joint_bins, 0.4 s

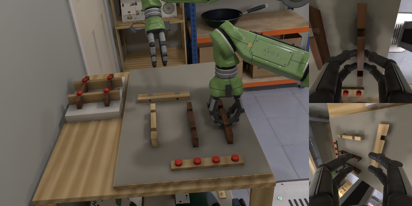R joints 15 26 64 2 83 -130 122, 600 -194 164, -4 60 -80, 5 -80 -60, 38, tips 18 -27 146, 18 26 147, -18 27 147, -18 -27 147. L joints -29 -23 66 63 49 -134 78, 416 14 47, 1 0 -100, -100 1 -1, 10, tips 18 13 146, 18 -13 146, -18 -13 146, -18 13 146. Torso joints 677. Base. Camera 575 781 606, 5 -85 -53, -99 1 -11

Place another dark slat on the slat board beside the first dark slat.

112 153 95 134 112 119 106 77 128 128 128 128 128 128 128 128 128 128 128 128 128 128 128 128 128 128 128 29 128 141 133 128 110 135 128 111 134 128 146 135 129 128 128 128
